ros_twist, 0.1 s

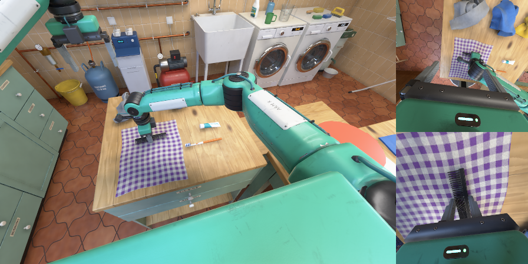R 608 79 840, 0 0 -100, 100 0 0, 33. L 674 163 1181, 0 0 -100, 0 -100 0, 110. Base. Camera 130 -20 1428, 59 -18 -78, -28 -96 0

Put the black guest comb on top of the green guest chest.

right_twist: {linear: {x: -0.004, y: 0.003, z: -0.007}, angular: {x: 0.00, y: 0.00, z: 0.00}}
right_gripper: {position: 0.028}
left_twist: {linear: {x: 0.000, y: 0.000, z: 0.000}, angular: {x: 0.00, y: 0.00, z: 0.00}}
left_gripper: {position: 0.110}
cmd_vel: {linear: {x: 0.000, y: 0.000}, angular: {z: 0.00}}
